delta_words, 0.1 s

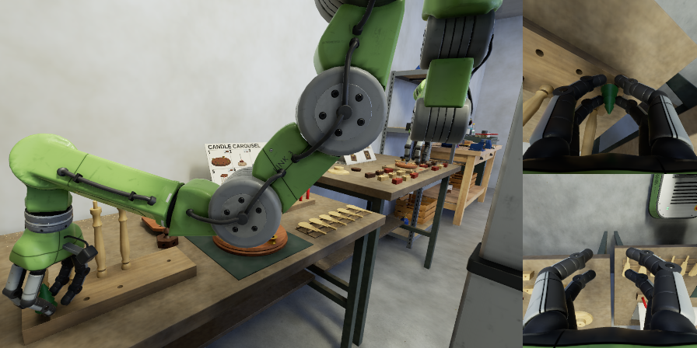R 616 140 1020, 0 100 0, -74 0 -67, 46, tips 18 -31 147, 18 31 146, -18 31 146, -18 -31 146. L -356 335 401, -16 99 6, -31 0 -95, 10, tips 18 14 146, 18 -12 145, -18 -16 146, -18 15 146. Base. Camera 1160, 1 22 97, 100 -5 0

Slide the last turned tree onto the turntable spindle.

R right 0 open 1t500499500i500500500m500500500r500500500 L close 5t500500500i500501499m500504500r500497499 B500500500
